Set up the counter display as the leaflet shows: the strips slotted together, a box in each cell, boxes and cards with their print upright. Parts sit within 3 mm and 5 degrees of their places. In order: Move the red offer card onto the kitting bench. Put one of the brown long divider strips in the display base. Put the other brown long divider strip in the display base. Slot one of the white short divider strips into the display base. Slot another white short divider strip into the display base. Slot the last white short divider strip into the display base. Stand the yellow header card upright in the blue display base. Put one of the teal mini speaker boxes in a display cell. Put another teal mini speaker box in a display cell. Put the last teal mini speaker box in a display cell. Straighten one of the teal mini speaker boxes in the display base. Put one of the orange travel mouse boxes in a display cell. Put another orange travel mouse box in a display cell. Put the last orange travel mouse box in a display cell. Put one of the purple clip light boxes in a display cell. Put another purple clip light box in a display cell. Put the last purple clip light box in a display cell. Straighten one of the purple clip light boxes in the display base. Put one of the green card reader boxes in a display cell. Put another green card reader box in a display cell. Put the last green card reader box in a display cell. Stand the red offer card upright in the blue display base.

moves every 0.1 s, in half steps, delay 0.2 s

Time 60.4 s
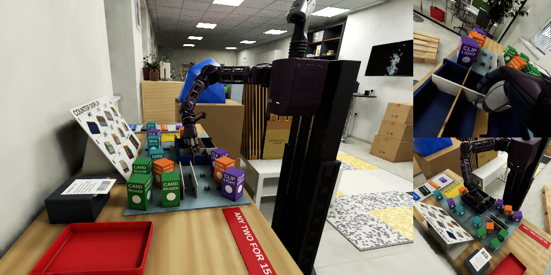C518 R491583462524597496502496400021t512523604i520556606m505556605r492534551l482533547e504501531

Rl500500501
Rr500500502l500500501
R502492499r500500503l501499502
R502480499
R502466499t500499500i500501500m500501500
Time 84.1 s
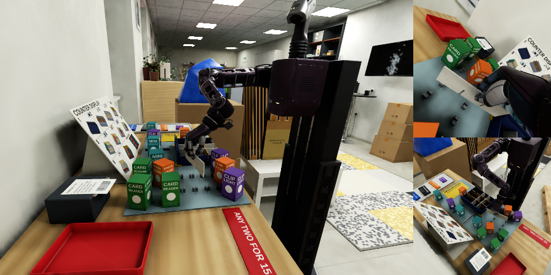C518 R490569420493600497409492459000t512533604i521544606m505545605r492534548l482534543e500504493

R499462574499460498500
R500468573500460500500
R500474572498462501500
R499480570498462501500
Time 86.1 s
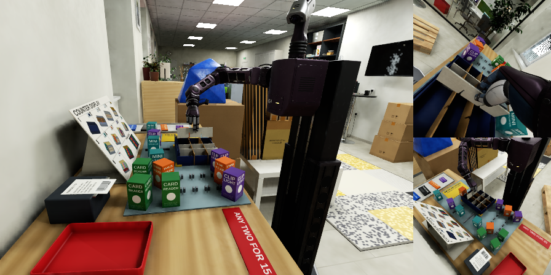C518 R488567490502599489517489402000t513533604i521544606m505545605r491536547l482535542e523502561

hold
hold
R501498497502500499500
hold
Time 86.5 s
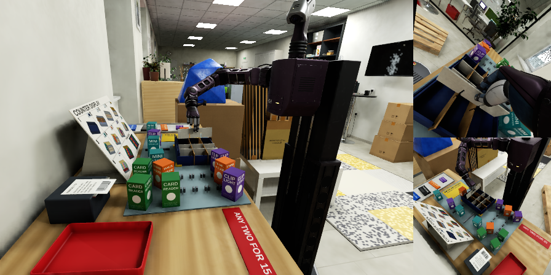C518 R488568492502599489520489403000t513533604i521544606m505545605r491536547l482535542e524503561

hold
R502500499501502502500
R504500498501508502500e505492506
R504500498502512504500
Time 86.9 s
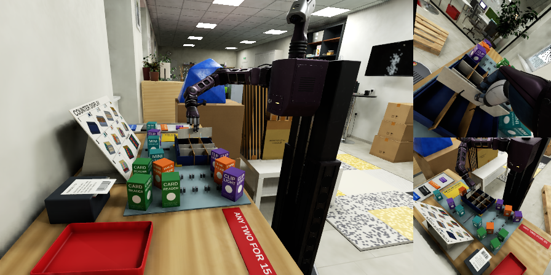C518 R488568492502599490520490402000t513533604i521544606m505545605r491536547l482535542e524503561

R504500498502512504500
hold
hold
hold
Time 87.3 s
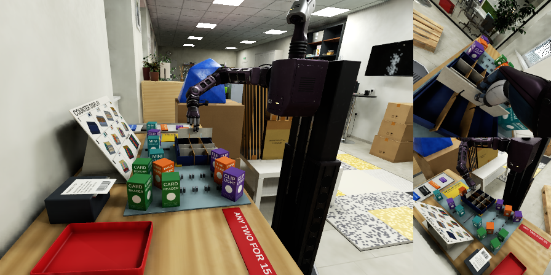C518 R488568492500600491513491401000t513533604i521544606m505545605r491536547l482535542e525502562

R501502497
R503506496
R504510498
R502512499501502502500
R502512499
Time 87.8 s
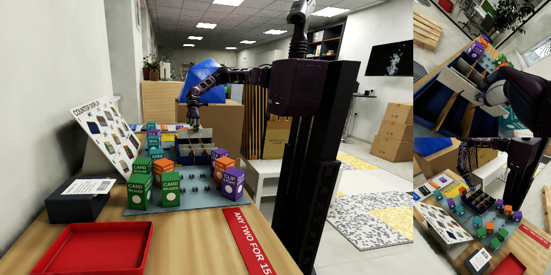C518 R488569492500600491513491401000t513533604i521544606m505545605r491536547l482535542e525502562

R502510499
R501510497
R501510497
R502512499
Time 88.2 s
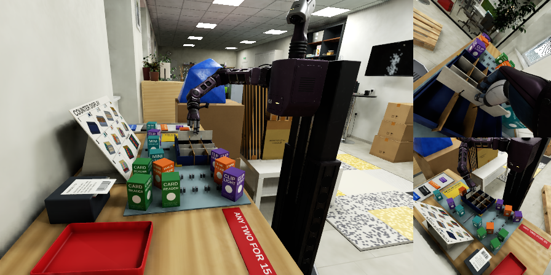C518 R488572492499600491512491401000t513533604i521544606m505545605r491536547l482535542e525503562

R502510499
R501510497
R501510497
R502512499
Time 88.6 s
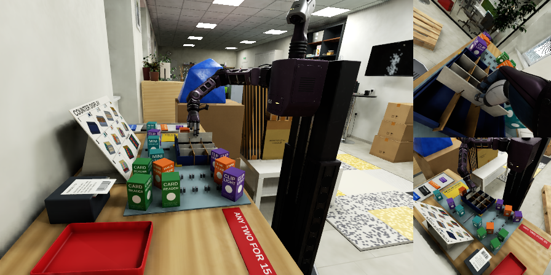C518 R488574492499600491512491401000t513533604i521544606m505545605r491536547l482535542e524504561

R502508499
hold
hold
hold
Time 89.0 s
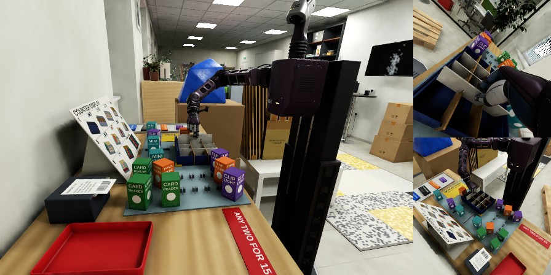C518 R488576492499600491512491401000t513533604i521544606m505545605r491536547l482535542e524505561

R501504497
R501510497
R502512499
R502510499
R501510497
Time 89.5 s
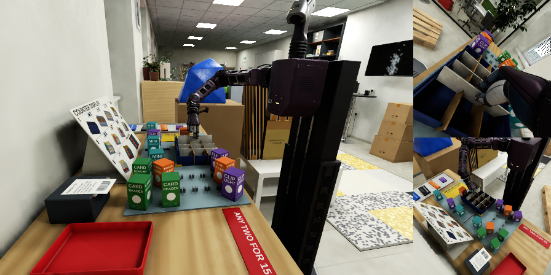C518 R488578492499600491512491401000t513533604i521544606m505545605r491536547l482535542e524506561

R501510497
R502510499
R502510499
R502512499
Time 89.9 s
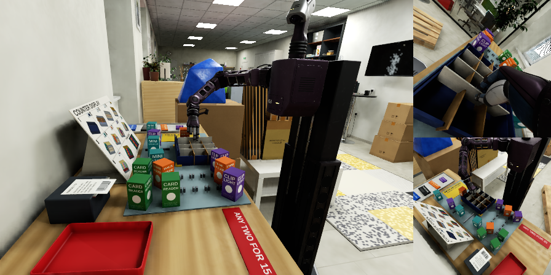C518 R488581492499600491512491401000t513533604i521544606m505545605r491536547l482535542e523507560

R502512499
R502510499
R501510497e496500495
hold
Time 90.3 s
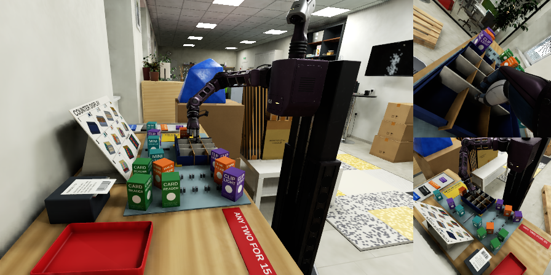C518 R488583492499600491512491401000t513533604i521544606m505545605r491536547l482535542e523509560

hold
hold
Rt502507497i498495498m500497498
Rt500501500i500499500m500499500
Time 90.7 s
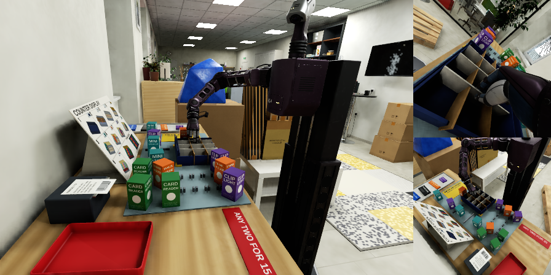C518 R488584492499600491512491401000t513533604i521544606m505545605r491536547l482535542e522508559

Rt500498500i500502500m500502500
Rt500497500i500504500m500504500
Rt500493500i501511501m500508500r500499501l500499501
Rt500491500i500511500m500509500r500498503l501498502
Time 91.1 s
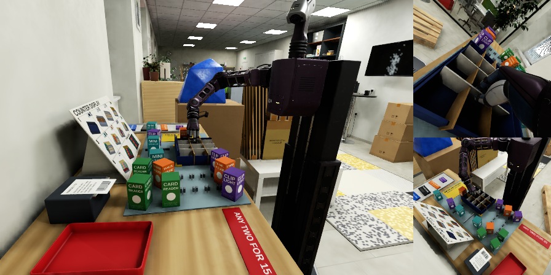C518 R488584492499600491512491401003t513531605i521546606m505547605r491536547l482535542e522508559

Rt500494500i499507499m500506500r500499505l500499503
Rl500499503
Rr500500502l500499505
Rr500500502
